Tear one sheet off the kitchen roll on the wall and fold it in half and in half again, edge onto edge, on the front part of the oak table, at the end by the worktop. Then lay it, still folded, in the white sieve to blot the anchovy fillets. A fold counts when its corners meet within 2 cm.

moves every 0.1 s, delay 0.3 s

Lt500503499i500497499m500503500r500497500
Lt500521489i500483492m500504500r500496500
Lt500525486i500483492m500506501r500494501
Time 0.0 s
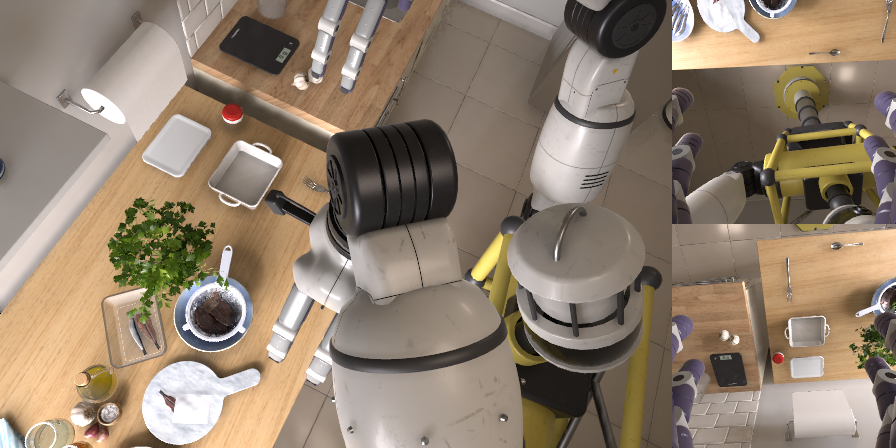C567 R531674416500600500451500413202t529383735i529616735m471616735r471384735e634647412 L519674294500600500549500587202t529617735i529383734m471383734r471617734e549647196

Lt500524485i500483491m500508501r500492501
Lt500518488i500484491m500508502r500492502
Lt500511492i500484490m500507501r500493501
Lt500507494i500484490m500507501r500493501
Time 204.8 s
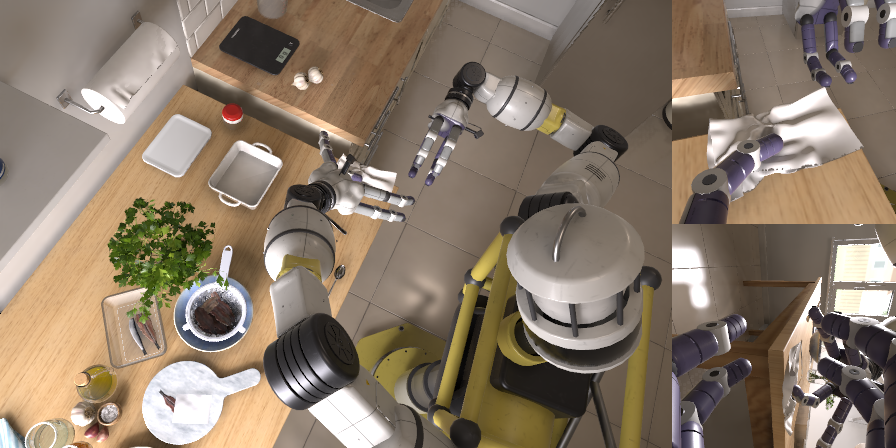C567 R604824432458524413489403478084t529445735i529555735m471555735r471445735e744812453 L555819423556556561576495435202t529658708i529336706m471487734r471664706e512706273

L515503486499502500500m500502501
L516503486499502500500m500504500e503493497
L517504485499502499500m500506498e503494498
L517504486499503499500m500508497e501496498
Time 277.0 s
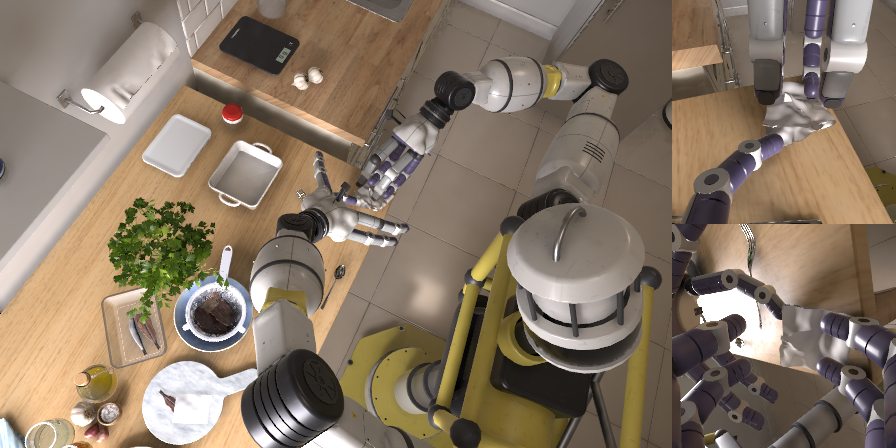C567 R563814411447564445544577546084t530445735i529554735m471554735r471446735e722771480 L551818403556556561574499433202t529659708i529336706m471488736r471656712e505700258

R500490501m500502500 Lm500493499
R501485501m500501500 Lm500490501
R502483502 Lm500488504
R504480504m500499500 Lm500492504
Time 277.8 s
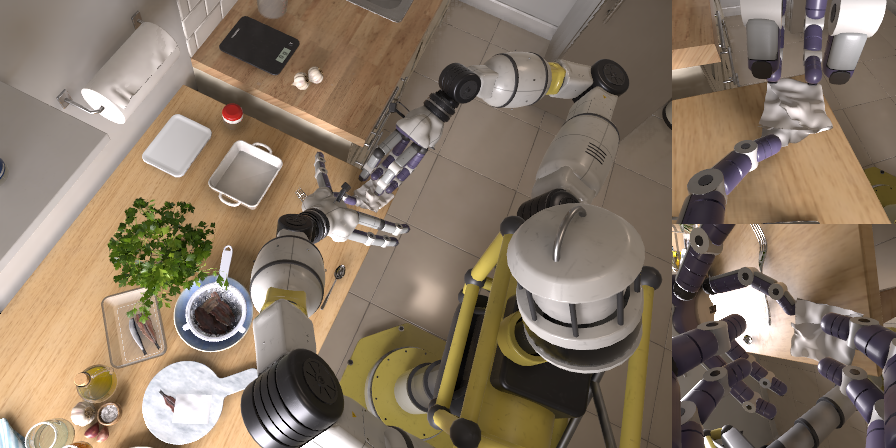C567 R564806412447564445545577546084t530445735i529555735m471555735r471446735e723771480 L551819403557556560574498432202t529659708i529336706m471485733r471656712e505700258

R516492517e513510491
R515495515 Lm500503501
R510497512 Lm500499500
R505498506 Lm500495500
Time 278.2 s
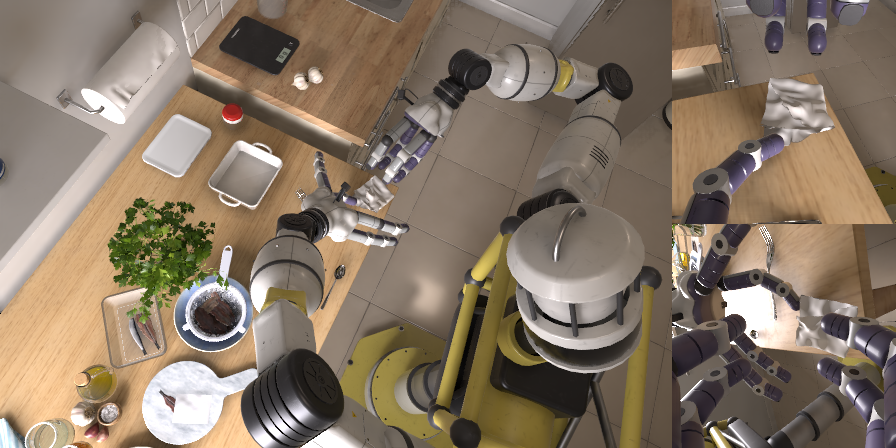C567 R568798417447564445545577547084t530445735i529555735m471555735r471446735e727773478 L551819403556556560574498433202t529659708i529336706m471489734r471656712e505700258

R502500502 Lm500492500
Lm500492500
Lm500491501
Lm500491503
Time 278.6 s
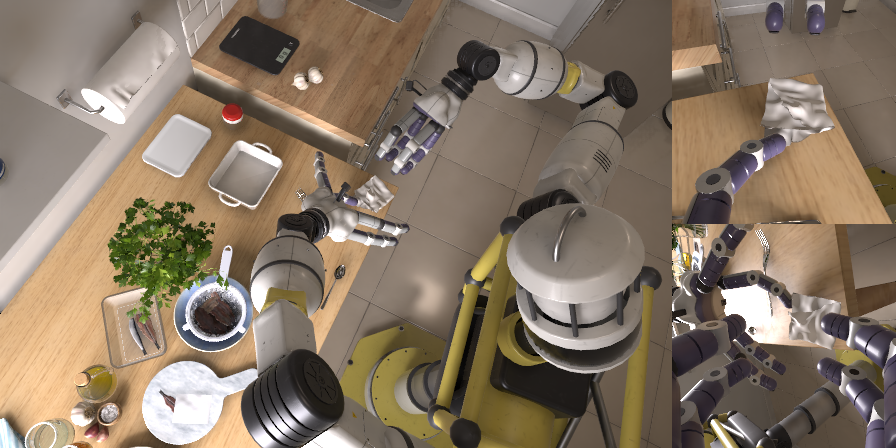C567 R573796422447564445544577546084t530445735i529555735m471555735r471446735e731776475 L551819403556556561574499433202t529659708i529336706m471490734r471656712e505700258

Lm500493504
Rt500511500i500489500m500489500r500511500 L499498500m500499503
R501503501501500499500t500513500i500488500m500488500r500513500 L500490500m500503502
R502504501t500513500i500488500m500488500r500513500 L502480500m500505501
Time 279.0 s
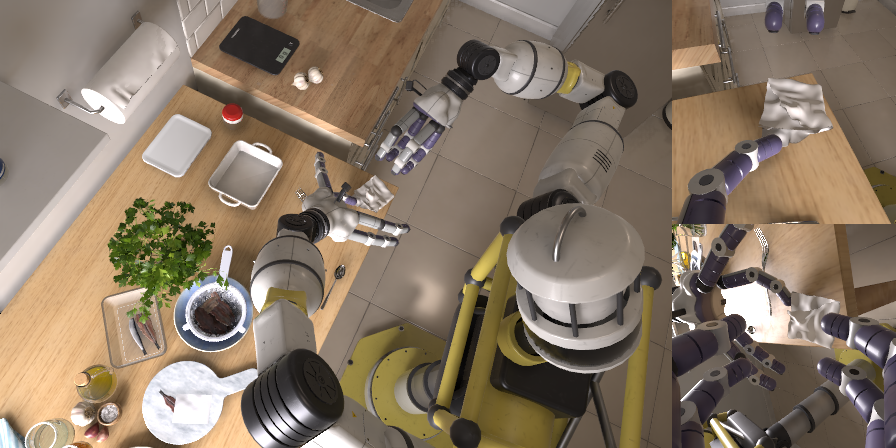C567 R573796422447564445544577546084t530445735i529555735m471555735r471446735e731775475 L552819403557556560574498432202t529659708i529336706m471486733r471656712e505700258

R503504500501500499500t500513500i500487500m500488500r500513500 L503471500501500500500m500503499
R503504500502500498500t500513500i500488500m500488500r500513500 L508472503502500499500
R502505500502500498500t500513500i500487500m500488500r500513500 L515477509504500497500
R502505500t500513500i500487500m500488500r500514500 L521486514506501496500
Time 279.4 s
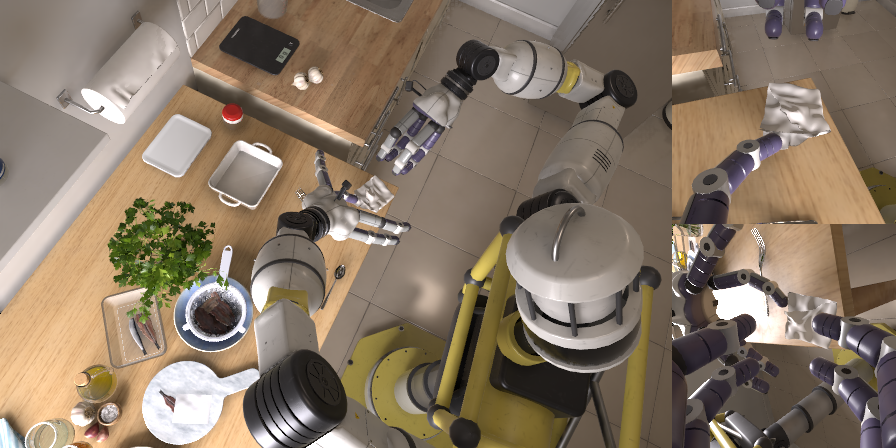C567 R574797423448565445545576547060t530458735i529544735m471544735r471458735e731775475 L552814403557556560574498433202t529659708i529336706m471487736r471656712e506697257

R502505501501500499500t500507500i500487500m500488500r500512500 L523494518506501496500
R502504501502500498500t500506500i500494500m500489500r500507500 L521503518504500496500
R502505500502500498500i500494499m500494499r500504499 L518511516
R503505500502500498500t500503499r500504498 L512516510
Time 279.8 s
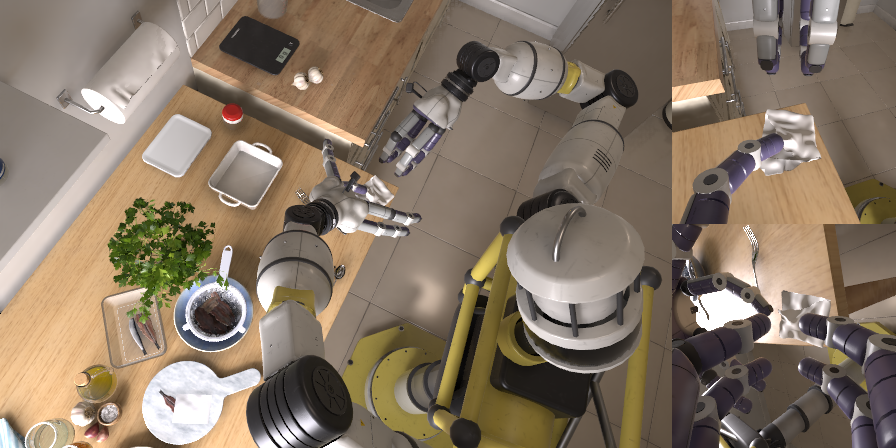C567 R575799423449567446546574548031t530473735i529530735m471530735r471472735e731775475 L556805405558553563574499433202t529659708i529336706m471488735r471656712e506696255

R503504500i500497500m500499500r500501500 L505516504
R502504501501500499500 L499513498
R502505501502500498500r500499500 L496510494
R502505501 L495508493
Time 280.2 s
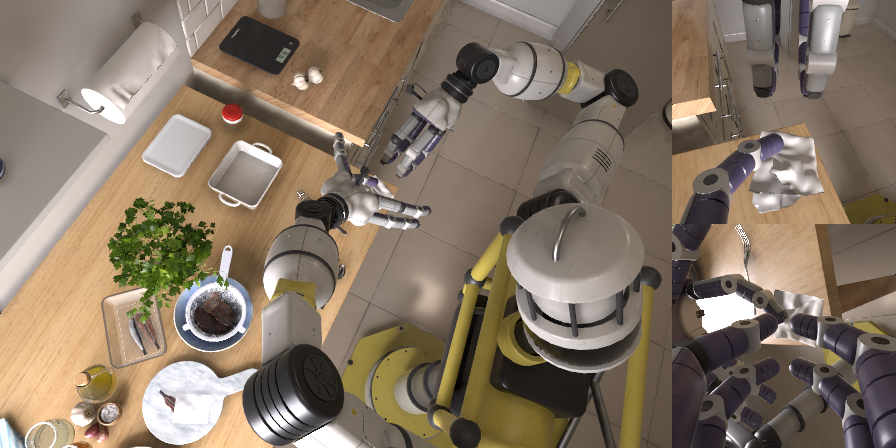C567 R576802423451570448548572550011t530482735i529519734m471519734r471482734e731774475 L565808413560548564573499432202t529659708i529336706m471488735r471656712e505703261

R502503500501500499500 L495508492
R502503500501500499500 L495509492
R502504500501500498500 L495509493
R502504500501500498500 L495509494500500500500
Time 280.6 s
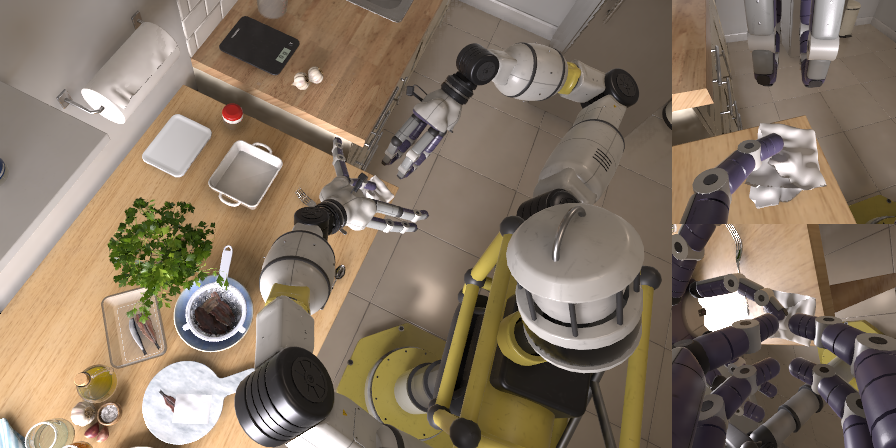C567 R577803423452572450549570552010t530482734i529518735m471518735r471482735e731774475 L564812412560547565574500432202t529659708i529336706m471488735r471656712e501707260

R502504500502500499500 L496509495
R500504498 L497507495
R495506494 L498506496
R490508490500499499500e490498508 L498504498
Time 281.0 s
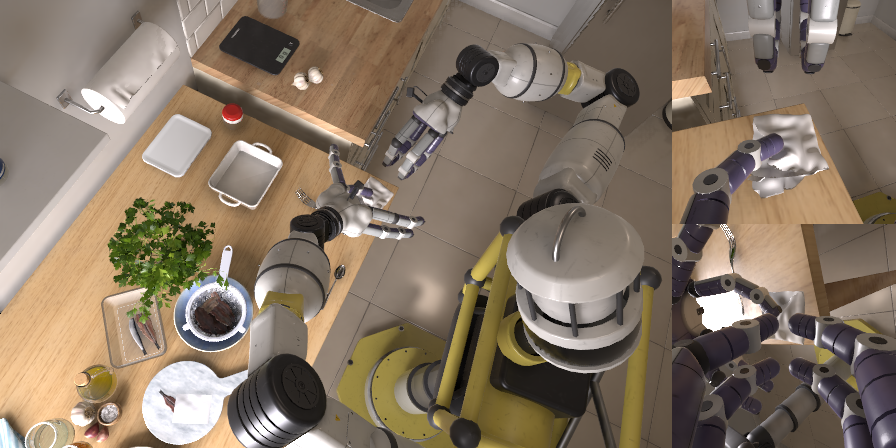C567 R578805424453573451551568553010t530482734i529518735m471518735r471482734e731774475 L562816408560547565574500433202t529659708i529336706m471488735r471656712e498710257

R488510487e485498510 L499502499
R487512486
R489514487
R490515490 L500501500
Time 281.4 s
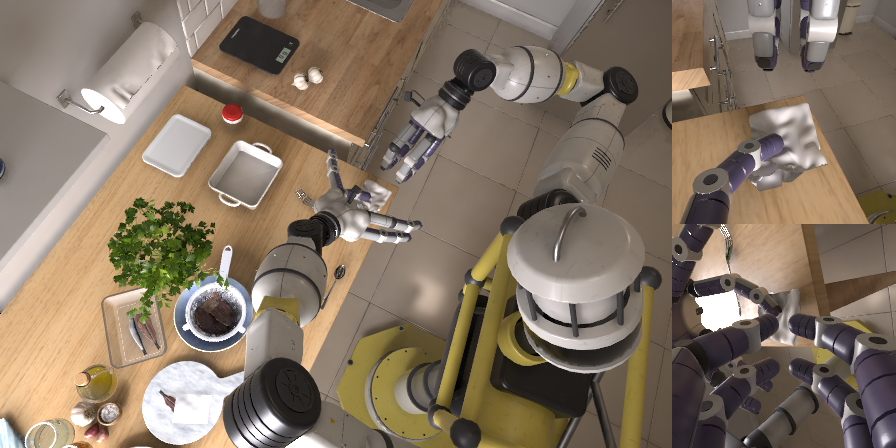C567 R576808421454574451551567554010t530482734i529518735m471518735r471482734e729773477 L561818407560547565574500432202t529659708i529336706m471488735r471656712e497712256

R494518494
R498518497
R500514500500501501500
R501510501
